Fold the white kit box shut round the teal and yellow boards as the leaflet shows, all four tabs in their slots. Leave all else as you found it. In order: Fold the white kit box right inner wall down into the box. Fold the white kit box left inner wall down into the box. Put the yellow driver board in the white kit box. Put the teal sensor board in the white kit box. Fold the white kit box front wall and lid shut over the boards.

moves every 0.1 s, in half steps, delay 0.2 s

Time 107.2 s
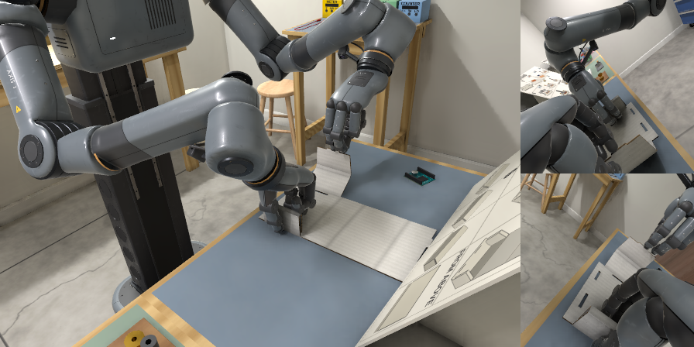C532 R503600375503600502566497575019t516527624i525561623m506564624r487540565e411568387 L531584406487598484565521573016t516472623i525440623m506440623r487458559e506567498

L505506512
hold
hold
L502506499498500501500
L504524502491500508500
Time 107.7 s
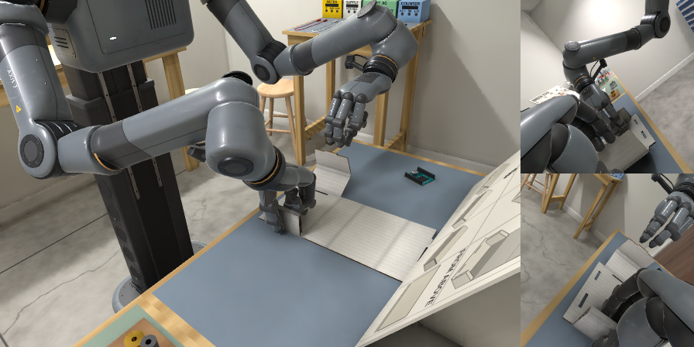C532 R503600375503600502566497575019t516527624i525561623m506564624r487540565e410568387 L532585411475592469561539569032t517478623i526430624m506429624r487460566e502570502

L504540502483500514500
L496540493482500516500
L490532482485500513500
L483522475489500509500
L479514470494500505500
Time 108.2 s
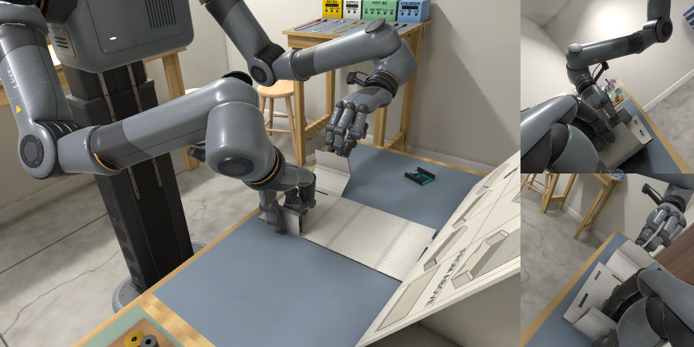C532 R503600375503600502566497575019t516527624i525561623m506564624r487540565e410568387 L532591411468586461557551564032t517478623i526430624m506429624r487459566e500572502

L475514469
L475514469505500496500
L479512473514500488500i500499500
L483508475521500484500i500499501
L487506482525500480500i500499500
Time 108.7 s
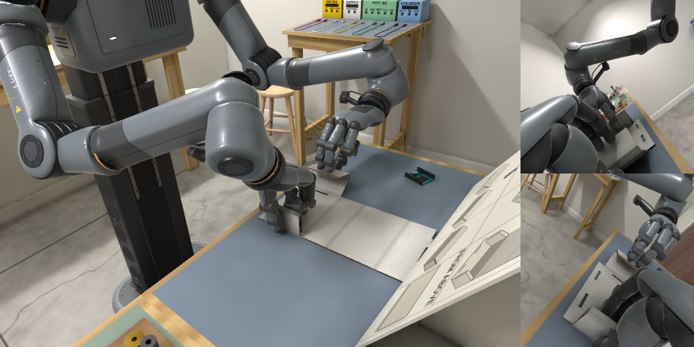C532 R503600375503600502566497575019t516527624i525561624m506564624r487540565e410568387 L525595403465583457556556562032t517478623i526430624m506429624r487459566e497573498

L490502485526500478500t500494500i500502500m500501500r500500499
L494500487526500478500t500491499i500504499m500503500r500500497e508494488
L494502487527500476500
L494500487527500476500m500503500r500500497
L495500488528500478500t500496499r500500497
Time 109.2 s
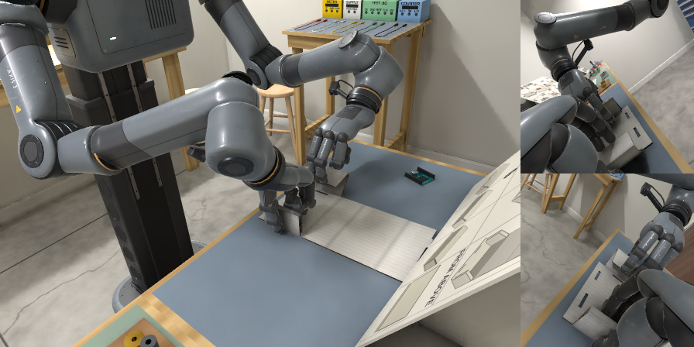C532 R503600375503600502566497575019t516527624i525561623m506564624r487540565e410568387 L523597400481595477563530571032t517478624i526430624m506429624r487459565e499572496

L498504494527500479500t500498499m500501499
L502506499524500479500t500499500i500499500r500499498
L503506500517500486500r500499500
Lt500501500r500500501
L503502500m500500501r500501502
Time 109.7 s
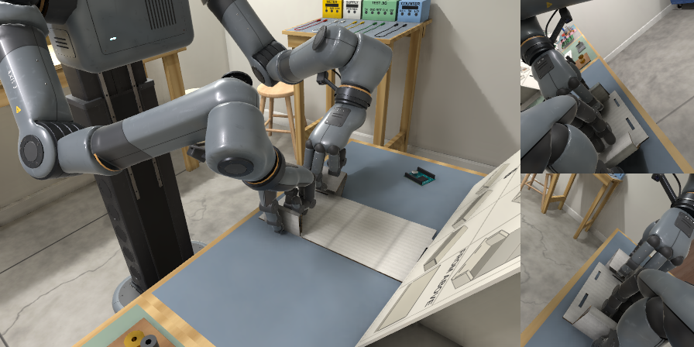C532 R503600375503600502566497575019t516527624i525562624m506564624r487540565e410568387 L522598399501600502566498575028t517475623i525432624m506430624r487459561e503568492

Lt500501500r500501502
Lr500500502
Lr500500502
hold
L500504500
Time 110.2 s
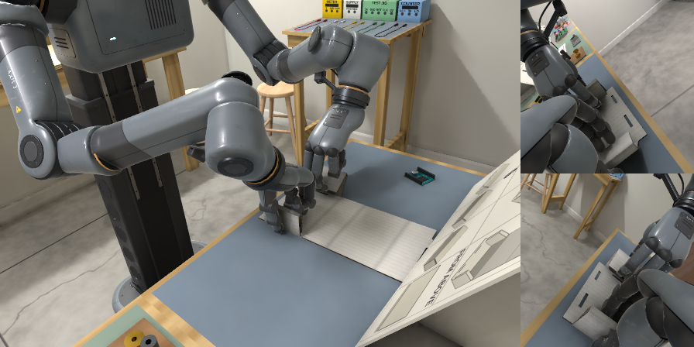C532 R503600375503600502566497575019t516527624i525562624m506564624r487540565e410568387 L523599399504600504566494575030t517477623i526431624m506430625r487460563e503568491

Lr500500501
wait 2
L500504497t500496500i500501500m500501499
L499508496t501494499i500502500m500502499r500500499
L501510492t501494499m500502499r500500498
L504510486502500499500t501493499i500503500m500503500r500500497
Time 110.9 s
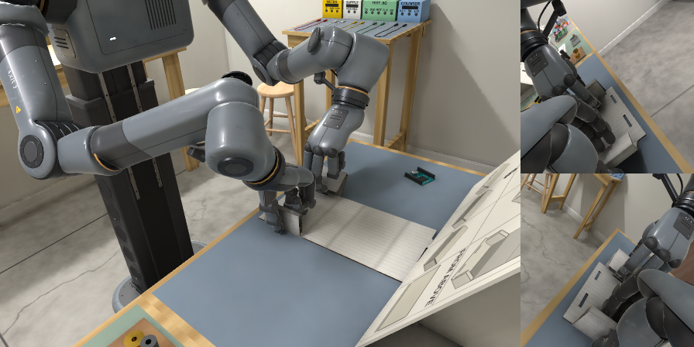C532 R503600375503600502566497575019t516527624i525562624m506564624r487540565e410568387 L522599400504600504566494575030t517477623i526431624m506430625r487460565e503568491

L507504483509500492500t500493499i500503500r500500497
L507502483518500484500t500493498i500504499m500503499r500500497
L505502485523500480500t499492498i500505499m500504499
L505502485524500482500t499492499i500505499r500499498
L507500486518498487500t499493499m500503499r500499498
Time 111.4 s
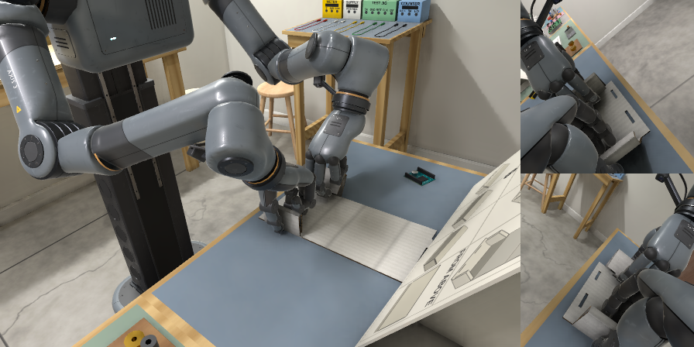C532 R503600375503600502566497575019t516527624i525561623m506564624r487540565e410568387 L524601397509599511566485574021t518471623i525434624m506434624r487459562e505566488

L505500488509500492500t500492498i500504499m500503499r500499498
L504502489505500496500t500491498i500505499m500504499r500499498
L504502489503500497500m500504499r500499498
L501502492503500497500t499492498i500504499
L498500491t499492498i500504500m500503500
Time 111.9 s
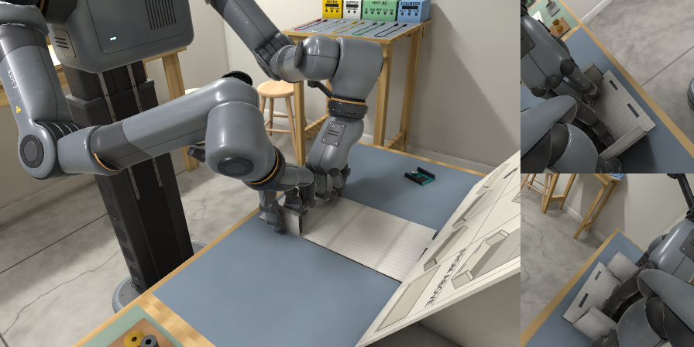C532 R503600375503600502566497575019t516527624i525561623m506564624r487540565e411568387 L525601395520595524563469571010t518465622i525439623m506439622r487458558e507562481

Lt499492498
L498500494t500491497i500504499m500503499r500500499
Lm500503499
Lt499493499i500502500m500502500
Lt499495499m500501500
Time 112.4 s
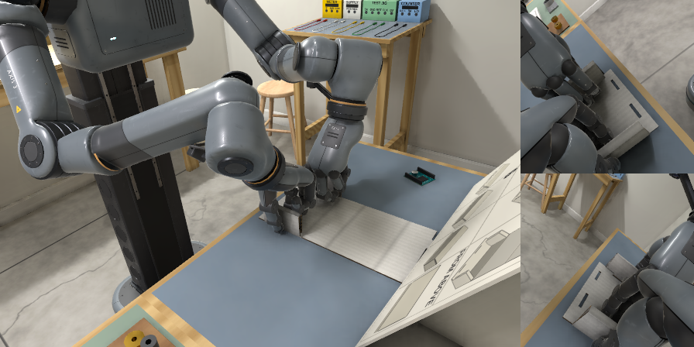C532 R503600375503600502566497575019t516527624i525561623m506564624r487540565e410568387 L525601395521594525562467571005t517464622i524442623m506442622r486457557e507561480

Lt499495499i500501500
Ri500504501 Lt500497499i500500499m500499500
R497504497498498501500t500500499i500505501m500503500 L502500496495500504500t500499500i500500499m500500501
R495494494t500497499i501508501m500505500r500500501 L502500496489500509500t501500500i500499500m500499500
R496468498502498499500t500495500i501508501m500506501e503498500 L500498497488500511500t500501500
R495444504506500495500 L501498502487500509500t500499499
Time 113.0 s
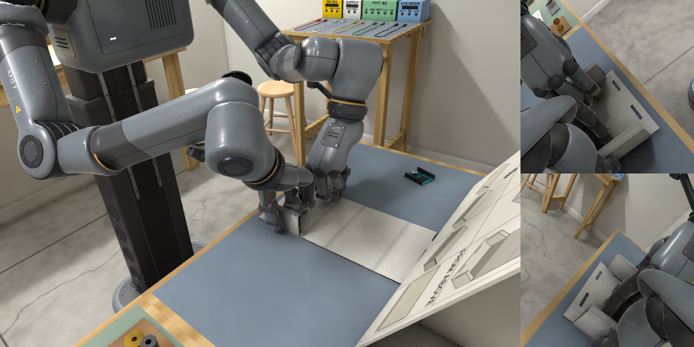C532 R503599374502600501565497576021t517527624i525564624m506565624r487540566e410568387 L525601394519595523563470572007t516466623i525442623m506442623r486458556e506561480

R489436512509514489500i500503500m500503500 L500498503487500509500t500500499i500499500
R479442516512532487500 L498498501488500511500i500498500m500499500
R473460524511546485500m500501500
R470478529511552485500
R472488532510556484500
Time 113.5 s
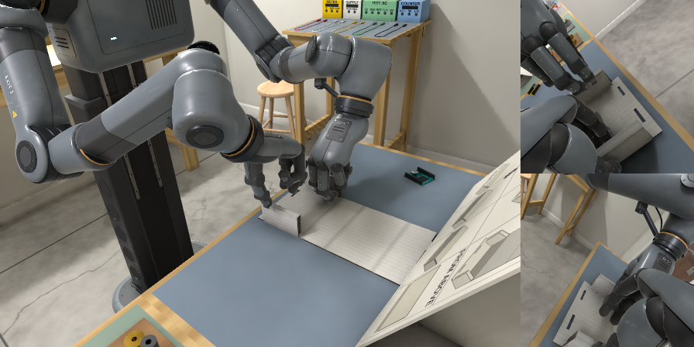C532 R500586377512599507575486564032t516522624i526571625m506571624r487540566e406570390 L524600393510599512565484574011t517468623i525440623m506440623r486458556e506563484

R477492531508556485500t500501500m500499500e426532573 Li500501500
R489498536505556482500e430524572 Lm500500499
R505502536503554479500i500499500e433516566
R517506538500554476500e444510560 Lt500498500m500501499
R528508542497554476500t500501500m500499500e456506565 Lm500501500
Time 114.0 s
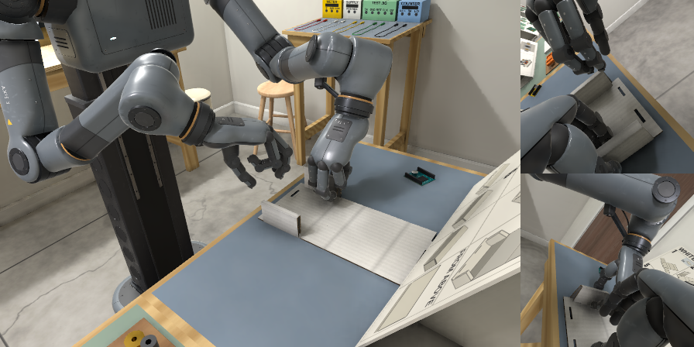C532 R495583386530595503594469517032t516523624i526571624m506571625r487540566e388580408 L524600393510599512565484574012t517468622i525440624m506439623r486458556e505563484

R533510543496554474500i500499500e477504584
R534512545495552476500i500499500m500499500e494502603
R534516545495550476500e512498614
R536516541494546478500e525488616
R535522534497532484500e526488578 Lt500498499
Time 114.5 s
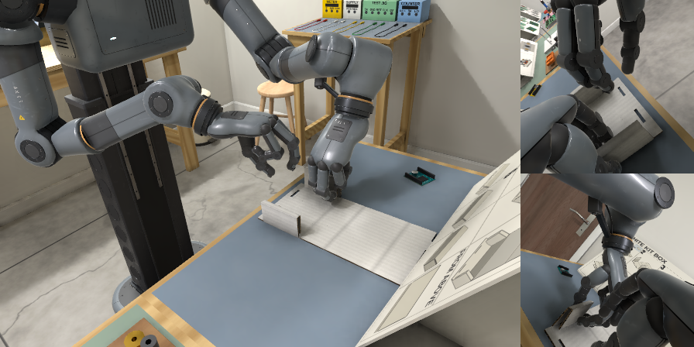C532 R503585395547586482582449473029t517524624i526570624m506570625r487540566e379582429 L524600393510599512565484574012t517467623i525440624m506439623r486458556e505563484

R531528526498516491500e518494530 Lm500501500
R518526511e510500502
R507512502e503500497 Lt500498500i500501500
Re500500497 Lm500501500
hold
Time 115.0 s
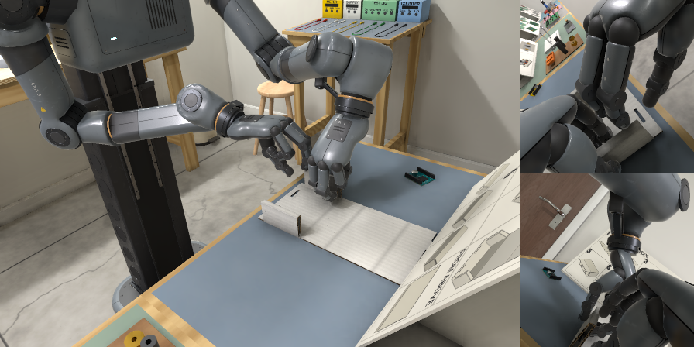C532 R510590401551581470570441459029t517524624i526570624m506569625r487540566e384580445 L524600393510599512565484574011t517467622i525440624m506440623r486458556e505564484

hold
hold
R500500500 Lt500498499
R498498501 L497498500
Li500501499
Lm500501499
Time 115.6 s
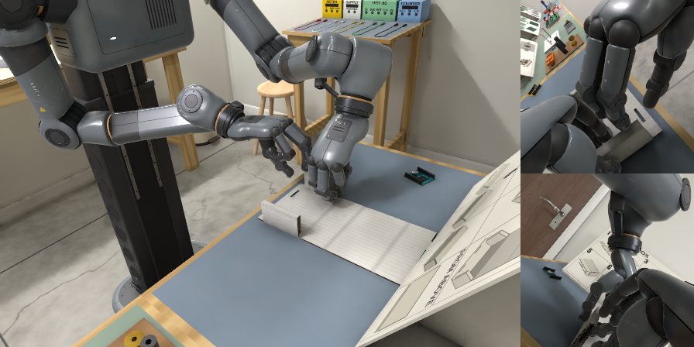C532 R510590401551581470570441459029t517524624i526570624m506569625r487540566e384580445 L524600393510599512565484574011t517467623i525440624m506440623r486458556e505563484

hold
hold
R498506501e498502494 Li500501500
R497510500e494504487 Lm500501500
R497510500e493504482
R497510500e493502482
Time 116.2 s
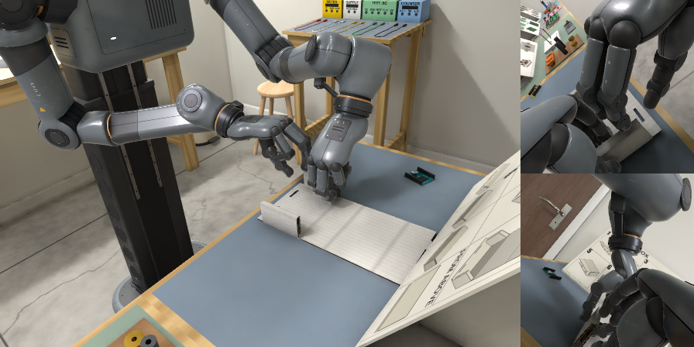C532 R510590402551581470570441459029t517524624i526570624m506569625r487540566e384580444 L524600393510599512565484574010t517467622i525440623m506440622r486458556e505564484

R497510500e493502482
R499508498e494504481 Lt500501501i500498501m500498502r500502507
Ri500499500e496504480 L501500502502500499500t500502501i500497501m500497502
R500504497e497502479 L501500502503500497500r500502509
Re497502479 L501502502505500496500i500499501m500500501
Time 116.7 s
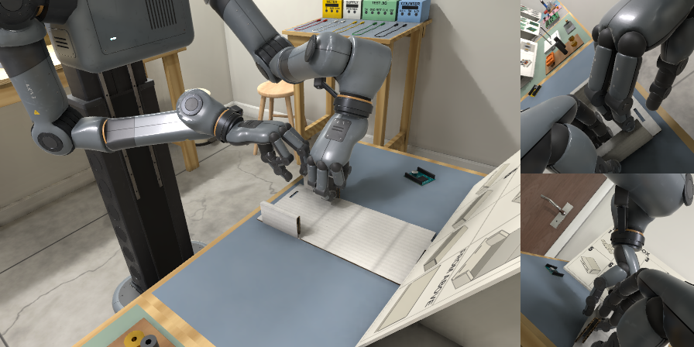C532 R509592401551581470570441459030t517524624i526570625m506569625r487540566e382581440 L524600393510599512565484574011t516467622i525440624m506440623r487458557e505564484

R500506500e497502479 L503502500505500496500t500500501i500501500
Ri500498500e497502479 L503502500505500496500t501497499m500502499
Re499502477 L501504502t500499500m500502499
Re500502479 L501504502502500499500i500502500
Ri500497500e500502479 Li500502500
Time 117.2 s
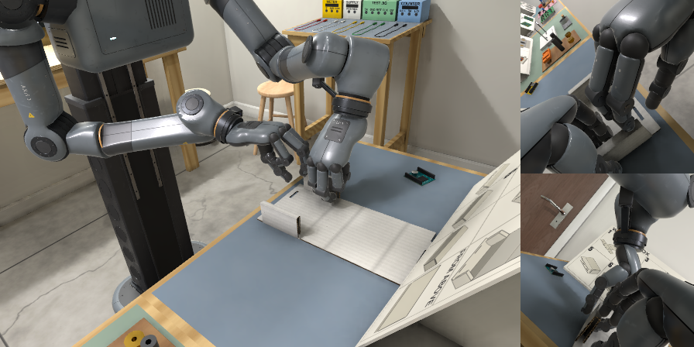C532 R509593401551580470569440459030t517524624i526571625m506569625r487540566e381582434 L524600393513598515565480574014t516468624i525437625m506437625r487460566e506563483

R503506497i500496500 Lm500502500
hold
Li500502499m500502499
R502506499
Ri500497499 L503502503t500499500m500502499
Lt501497499i500503499m500503499
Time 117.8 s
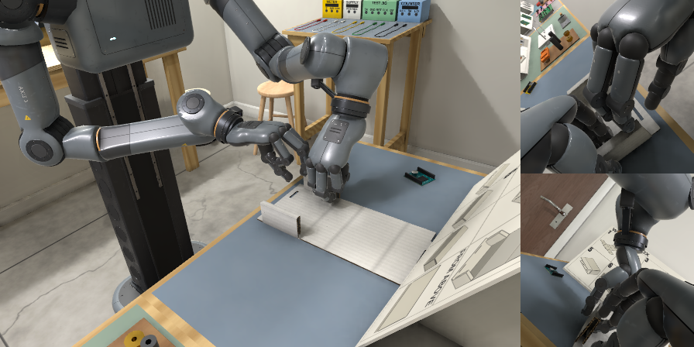C532 R509592401552580470569440459029t517524624i526569625m506569625r487540566e380582430 L524600393514598516565479573013t517467623i525438625m506438625r487460566e506563483

Lt501492498i500505499m500505499r500499498
L501500502t501490497i499506499m500506498r500500497
R499506498 Lt501486496i499509498m500508497
L503500500t502487496m500507497r500500497
Re500500494 Lm500508497r500500497
R499506498e499500487 L503498500
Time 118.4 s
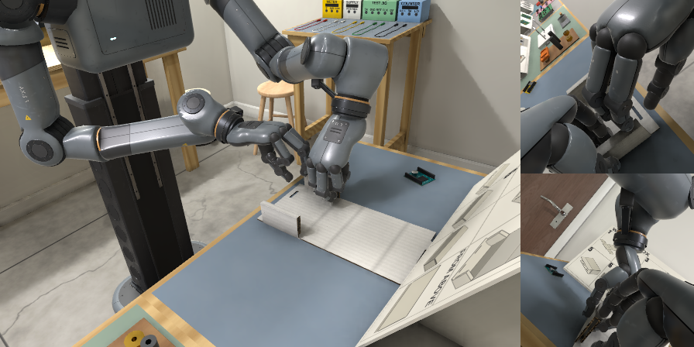C532 R509593401551580470569440459029t517524624i526569625m506569625r487540566e381582430 L524601394514598516565479573006t517463623i525440625m506440624r487460564e506563483

Re499500480 Lt501490496m500507497r500500497
R500508497e499500477 Lt501492497i499507498m500506497
Re499500477 Lt501493498i500506498r500499497
R499508498e500498479 L501498502t501493498m500505498
Ri500496500e501498483 Lr500499498
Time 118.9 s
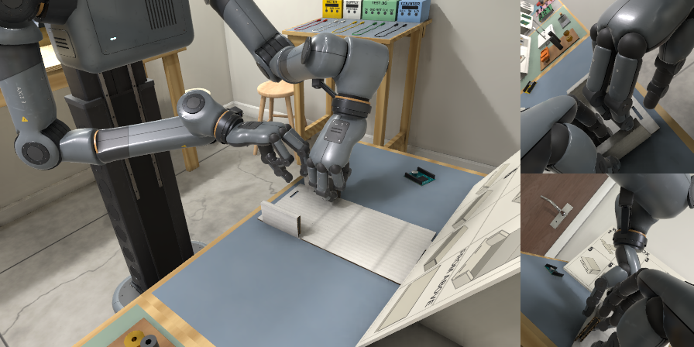C532 R509593401552580470569440459029t517524624i526570625m506569625r487540566e380582426 L525600394514598516565479573006t517463622i525440625m506440624r487460559e506563483

Lt501494498r500499499
Lr500499499
Ri500496499 Li500505498r500499499
hold
Lt500497499i500503499m500503499
Ri500495499e502500487 L503500500t500501500i500500501m500501500r500501501
Li500499500m500499500
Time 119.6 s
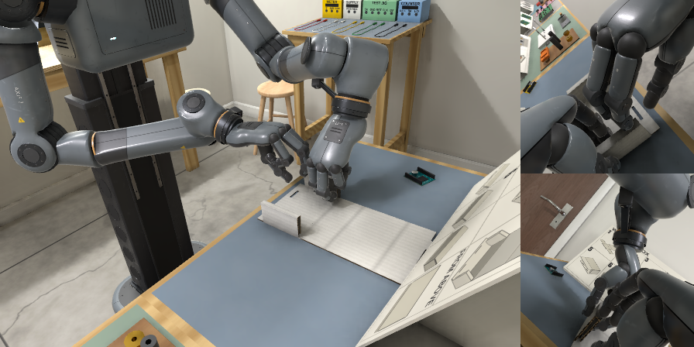C532 R509593401552580470569440459029t517524624i526570625m506569625r487540566e380582423 L525600394514598516565479573007t517463623i525440624m506440625r486458556e506563483

R500510500 Lt500502500i500498500m500498500
R500510500e499498496 L500500500t500501500i500500499m500500499
R498510501e499500496 Lt500501500i500500499m500500499
L499502498t500503500i500498500m500497500
R500512500 Li500497500m500496500
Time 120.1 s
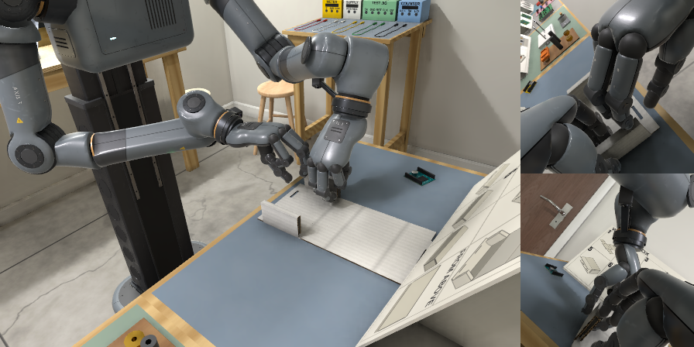C532 R509593401552580470569440459030t517524624i526570625m506569625r487540566e380582421 L525600394514598516565479573011t517465623i525438625m506438625r487459557e506563483

Ri499493499 Lt500503500m500498500r500500501
Lt500503501r500501505
Lt500503501r500501505
Ri499492498 Lr500501506
Lr500500505
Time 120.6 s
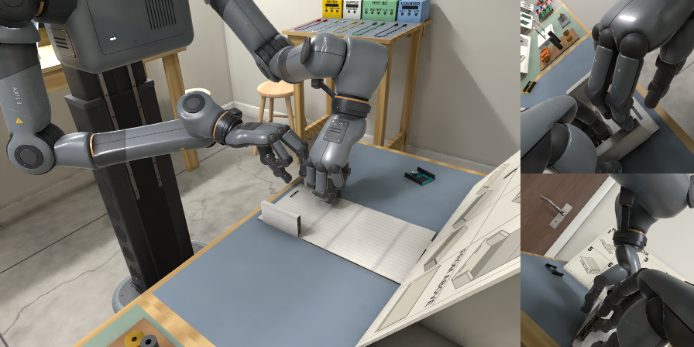C532 R509593401552580470569440459030t517524624i526571625m506569625r487540566e379582421 L524600394514598516565479573018t517469623i525435624m506435624r487459560e506563483

Ri499491498 Lt500501500
hold
L503500500r500500501
hold
Ri499490498
hold
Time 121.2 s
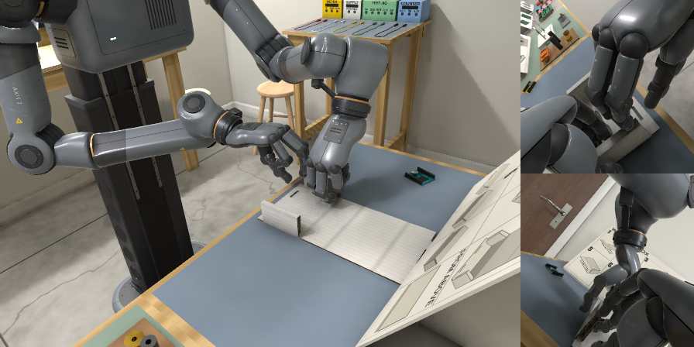C532 R509593401552580470569440459030t517524624i526571625m506569625r487540566e379582421 L525600394514598516565479573020t517471624i525435625m506435624r487460566e506563483

hold
R500504500i499489498 L500498497497500503500t500496500i500504500m500504500
R500496500 L499498498494500505500t501496499i500501499m500502499
R501486502 L500498500t500498500i500501500m500502500
R500482503 Lt500498500i500502500m500501500
R501484502i500500501 L500498500498500501500t500497499i500502500
R498490501i501507502 L497500500t500499500i500501500m500501500
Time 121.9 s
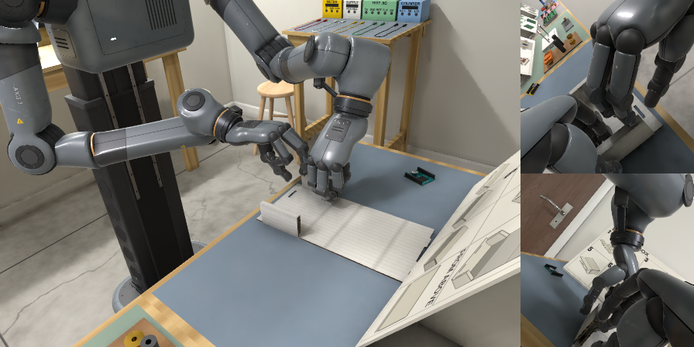C532 R509592401551581470569441459026t517524624i525562623m506569625r487540566e380582421 L525600394511598513565482574014t517468623i525437624m506438624r487460566e506564484

R492494507i501508502 L492500507t500501500
R486498512 L485500513t500498500i500501500m500501500
R482500516i500503500 L480500517t501493498i500503499m500503499r500500497
R480500517 L480500517t501491498i500504499m500504499
R479500516 L481500514t500502500i500499500m500499500r500500501
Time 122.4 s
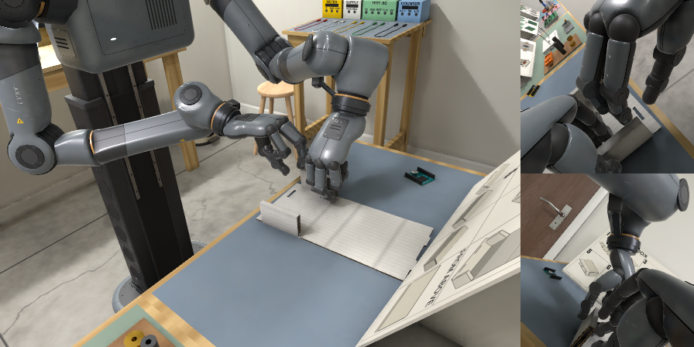C532 R508589403551581470570441459028t517524624i525568625m506569625r487540566e379582422 L523600395511599513565483574012t517467623i525438624m506439624r487460566e505565485

R482500513500502500500 L482500513t500501500i500500501m500499500r500500502
R488502508 L489500509495500504500i500501500r500500501
L497500505492500507500i500500499r500500499
L503500503489500509500t500501500i500499499m500499500
L504500502489500509500t500502500i500498500m500498500
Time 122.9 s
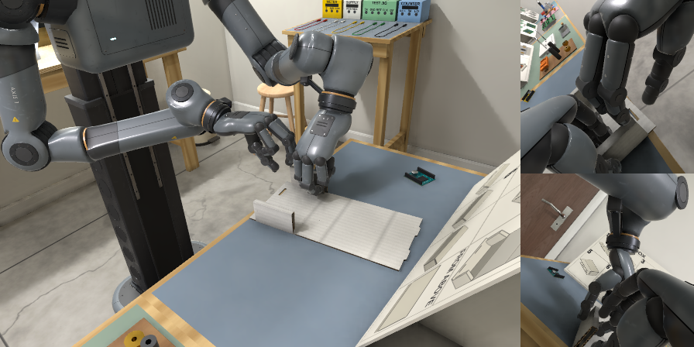C532 R503589406551581470569441458029t517524624i525569625m506569625r487540566e374581425 L518600398510599511565485574011t517466623i525438625m506439624r487460566e503568490

Lt500503500i500497500m500497500
Lt500506500i501494500m500493500
Lt500509500i501493500m500492500r500500501
Lt500508501
Lt500506501m500496501
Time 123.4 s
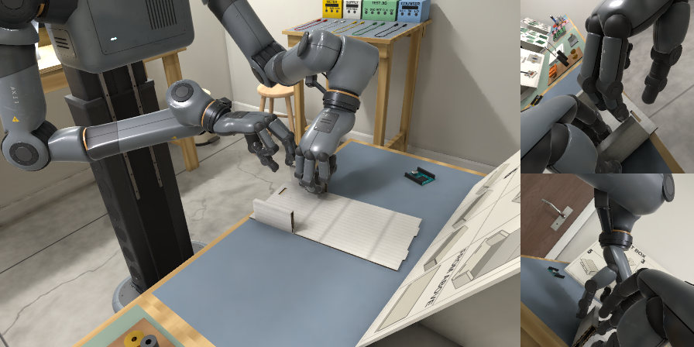C532 R503589406551581470569441459029t517524624i526569625m506569625r487540566e374581425 L519600399505600505566493575017t517469623i525435624m506436624r487460565e502569492

R499498498 L500498500r500500501
R483480472506504510500e500498482 L498476501
R462456438514508522500i500501500m500501500e505498466 L500448500
R455444418518514527500t500499500e518500463 L504424499500496500500
R458446409518518527500i500501500 L510410499500488503500t500501500i500498501m500499500e511486482
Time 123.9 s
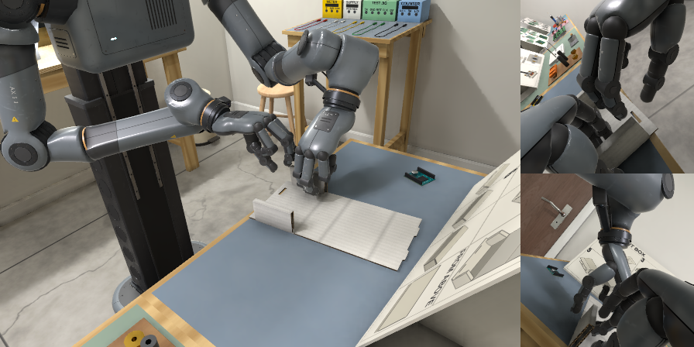C532 R502588404548583470570444457029t517524624i526569625m506569625r487540566e374581423 L519598399505600505566493575032t517477624i526430624m506429625r487460566e502569492

R474450403517524522500t500497500i500504500m500503500 L534420505498460501500t500502500i500497501m500498500e503496492
R491454399517530520500t500499500i500501500m500501500e579500460 L559438510496430501500t500501500i500499500m500499500
R501462395517532517500t500495500i501506500m500505500e583490440 L571456515496414501500t500504500i500497500m500497500
R503470394516534515500t500499500i500501500m500501500e574480427 L574466515496410501500t500501500i500499500m500499500
R502474390513536515500t500494500i501506500m500506500e573474431 L569478512496410501500t500504500i500496500m500496500
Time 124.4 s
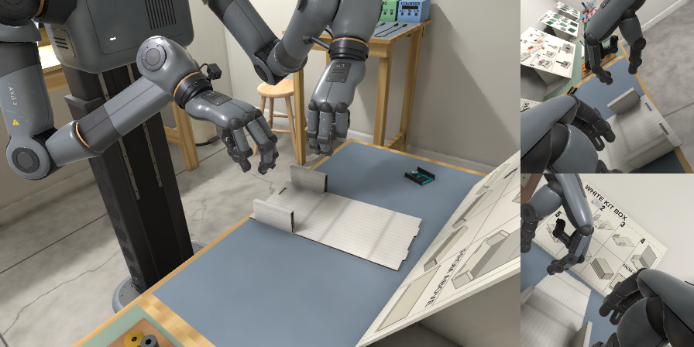C532 R492575379525595479570468436033t516522624i526572625m506572625r487540566e386581413 L526578399503600504541495591035t517479624i526427625m506427625r487460567e504567490

R505472387512534514500t500499500i500500499m500501500e576470441 L565482510497410500500t500501500i500499500m500499500
R512478386512534511500t500494500i501505500m500505500e576466450 L558490508499408498500t500505500i500496500m500496500
R517488389511534509500t500499500i500501500m500500499e568462454 L552498505499410498500t500501500i500499500m500499500e502498496
R520498389508534506500t500494500i501506501m500506500e560458456 L548504503500410497500t500505500i500496500m500496500e508492491
R520506389505534503500t500499500i500501500m500501500 L546504505500410497500t500501500i500499500m500499500e515484484
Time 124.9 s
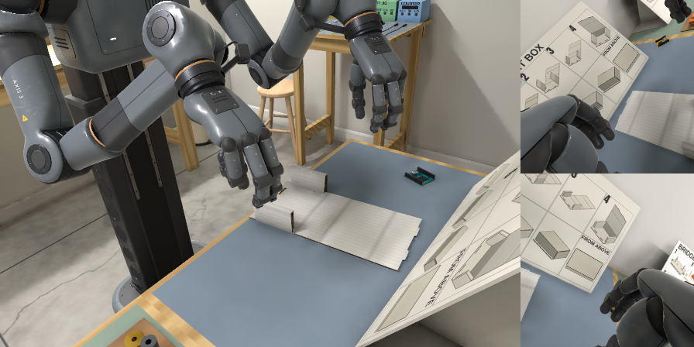C532 R494568350507599488549486414042t516518624i526576624m506576625r487540566e406574396 L544571402499600501459498591041t517482624i526424625m506424625r487460567e500570490

R522512388504534502500t500494500i501505500m500506501 L544504502500408497500t500505500i500496500m500496500e515480468
R526518387503534500500t501499500i500501500m500501500 L544504502502408499500t500501500i500499500m500499500e522470462
R528520386503534500500t501495500i500505500m500505500 L544504502500410500500t500505500i500495500m500495500e522464452
R527518388503532500500t500499500i500501500m500501500 L545504503502408499500t500501500i500499500m500499500e511462440
R519540412500524500500t500496500i500504500m500504500 L544508502502410499500t500504500i500495500m500496500e502456426
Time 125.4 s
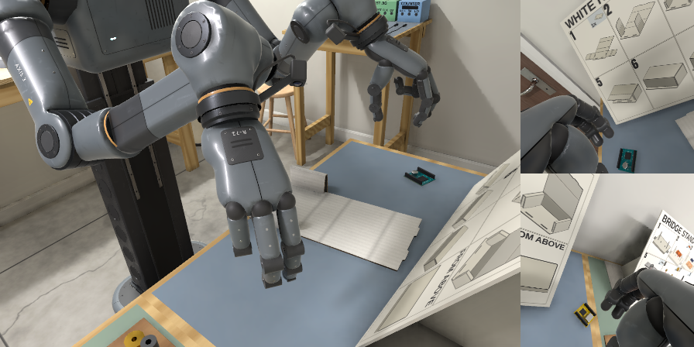C532 R499570320500600495520495402053t516512624i527582625m506582625r487540566e422561385 L557572403499600500405499530050t517487624i527420625m506420625r487460567e504565485

R507568441500516500500i500502500m500502500 L543510500500412500500t500501500i500499500m500499500e501448425
R499560469 L531536499500430500500t500504500i500497500m500497500
R501526489497502500500 L518566500502454499500i500498500
L507556502502478499500t500502500
L501522502
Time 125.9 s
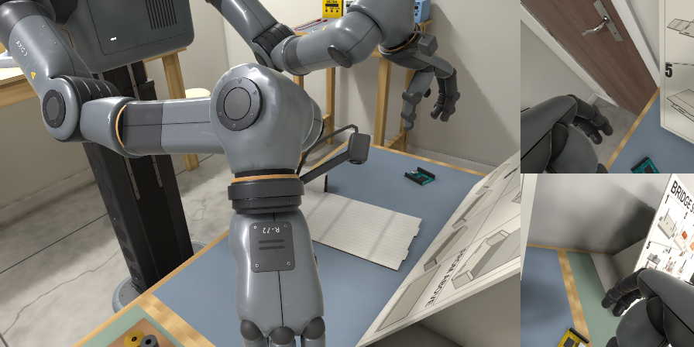C532 R503581300498600499500499400060t517509624i527585625m506585625r487540566e432548379 L569576403499600499412498453057t517490624i527416625m506416625r487460567e505553467

R498500501499500498500
L498500501500500500500
R499504498
R500524500 L501524502500506500500
R501552502500502500500 L501552504500516500500
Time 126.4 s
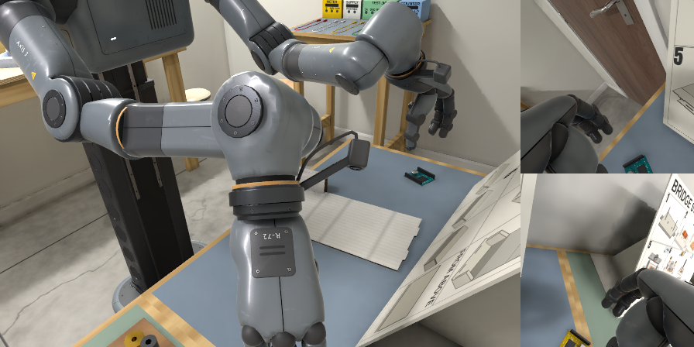C532 R503581300499600498500498400061t517508624i527585625m506585625r487540566e432548379 L570583404499600499417499444061t517492624i527415625m506415625r487460567e504553466

R501562504 L501564504500518500500
R501554504500502500500i500499500m500499500 L500556500500514500500t500499500i500501500
R500542503t500502500m500498500 L499546498500508500500
R500534503t500500499m500499500 L497534500m500501500
R500528503t500501500m500499500 L498528501t500497500m500502500
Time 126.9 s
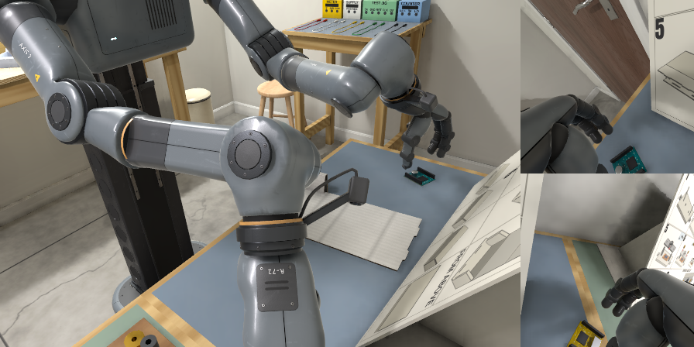C532 R504593300499600498499498400061t517508624i527585625m506585625r487540566e432550381 L571595404499600500411499453061t517492624i527415625m506415625r487460567e502558469

R503522503t500505500i500497500m500497500r500500499 L500524500t500499500m500501500
R503514503t500501500i500499500m500500499r500500501 L500514500
Rm500501500
Rt500498500i500501500r500500501 L500500500
Rt500501500i500499500m500498501 Lt500499500i500501500m500502500
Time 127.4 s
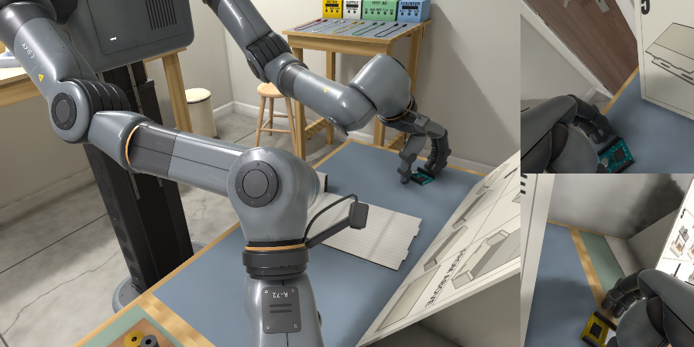C532 R504600301499600498498498400055t517512624i527583625m506583624r487540566e433550382 L570602404499600500411499455058t517490624i527415625m506416625r487460567e501559470

Rt500507500i499493500m500492500 Lt500494500i499506500m500508500
Rt500512500i499488500m500488500 Lt500489500i499511500m500513500
R500502500t500511500i499488500m500488500 Lt500489500i499511500m500513500
Rt500510500i499488500m500488500 Lt500490500i499512500m500513500
Rt500510500i499494500 Lt500490500i499512500m500506500
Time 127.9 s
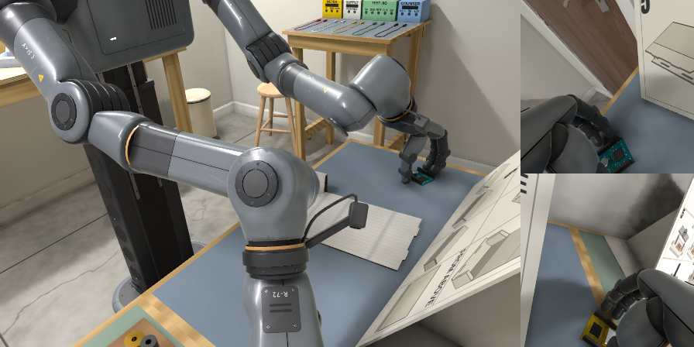C532 R504600301499600498498498400045t517516624i526578625m506578625r487540567e432551382 L570602404499600500411499454047t517485624i526421625m506423625r487460567e501559470

Rt500501499i500498499m500499499 Lt500498499i500501499m500502498
Rt501507498i500496498m500498498r500500498 Lt501490497i500501498m500504497r500500497
Rt501513496i499493498m500495497r500500497 Lt502484496i500504498m500507497
Rt501516497m500493498 Lr500500497
Rt501516497i499492499m500493498r500500497 Lt501485497i499508499m500509497r500500497
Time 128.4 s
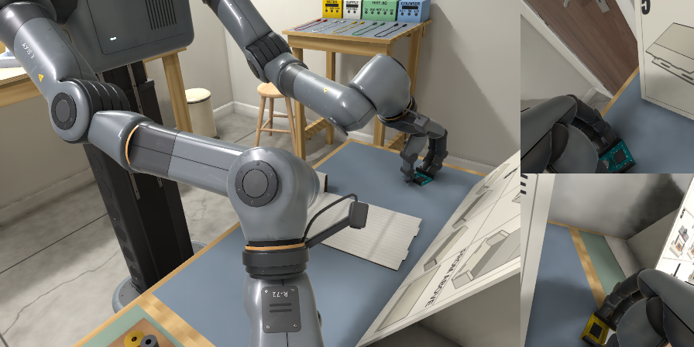C532 R504600301499600498498498400034t517520624i526571625m506571625r487541567e433550382 L570602404499600500411499454034t516480624i526429625m506430625r487460566e501559470

Rr500500497 Lm500510497r500500497
Rt502515497i499491498m500492498r500500497 Lr500500497
Rr500500497 Lr500500497
hold
R500500500m500493498r500500497 L500498500r500499497
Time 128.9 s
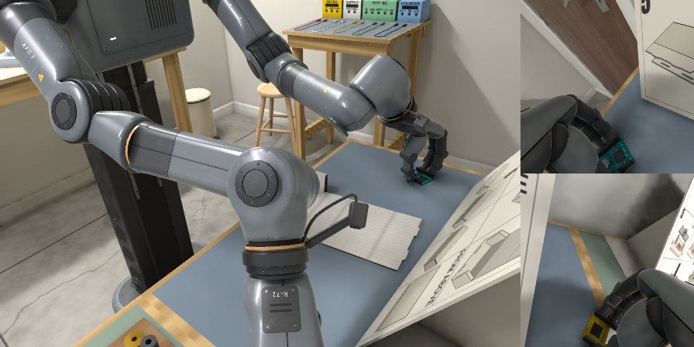C532 R504600301499600498498498400033t516521623i526570625m506570624r487541562e433550382 L570602404499600500411499454033t517479623i526429625m506431625r487460561e501559470

R499478498 L500478500
R497450500 L503450500
R498420501r500501498 L500422500500502500500r500499499
R500402506 L495406504500504500500
R501404526498492501500 L478418511500522500500e511508525
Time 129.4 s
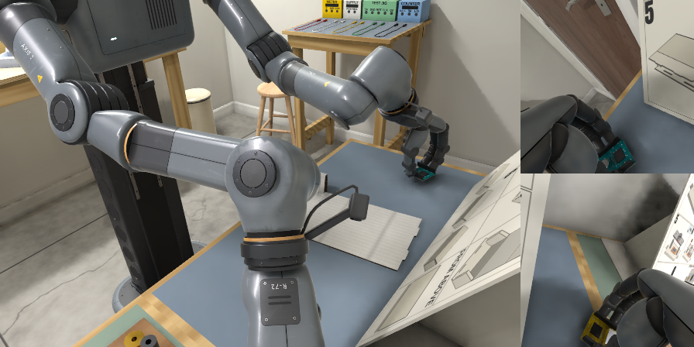C532 R504595301499600498498498400032t517521623i526570625m506570624r487541558e432551381 L571597404499600500411499454033t517479623i526429625m506431625r487459557e502558470

R499420554498482501500r500502499 L460442519500546500500e503534556
R497448585501472502500 L446468526500560500500e501546577
R496470605501466502500 L440484529501564502500e497542582
R497486612501464502500e456552528 L437492528501566502500e493536580
R498490613500464500500e451542517 L439492527501566502500e489532579
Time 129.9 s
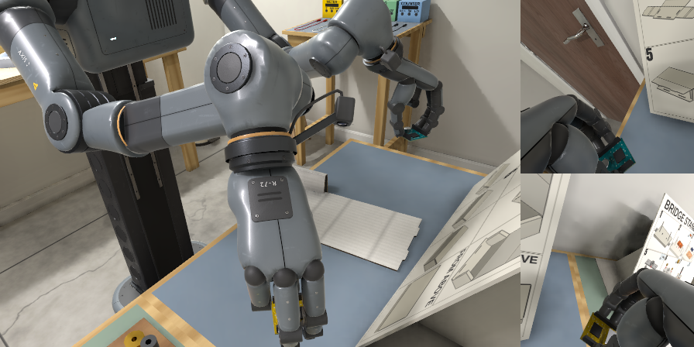C532 R504574311499600497510497401032t517521623i526570625m506570624r486543556e428555383 L563579407500600499402500482033t517479623i526429625m506431625r487458557e504563480

R498490613503464500500e456536517 L440490529501564502500e491526574
R498490619503462500500e467532526 L440488529501566502500e491518572
R500494619501464502500e475530532 L440492529500566503500e490514570
R505498618501464502500e477522523 L441494527498564501500e490510567
R509508614503466500500e474514507 L440494529498564501500
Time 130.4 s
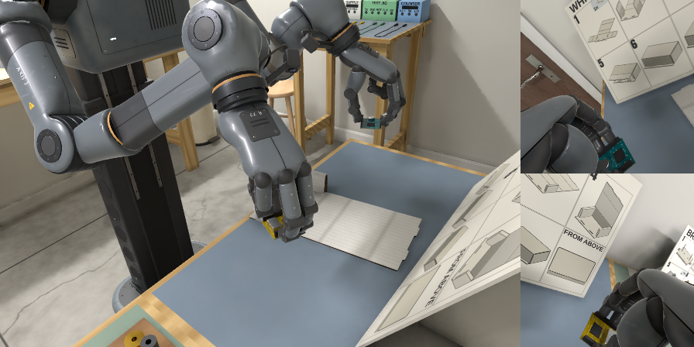C532 R503570342500600497543497410032t517521623i526570625m506570624r486543556e417567389 L546576414500600501409499542033t517479623i526429625m506431625r487458557e501571501

R514518610503466500500e477514510 L438492533501566502500
R515524609501468502500e486516520 L441492530501566502500
R518524612501468502500 L446494526501564502500
R520524618503468500500e496510517 L463498516500542503500
R522524616503470500500e497500500 L487500506500516503500
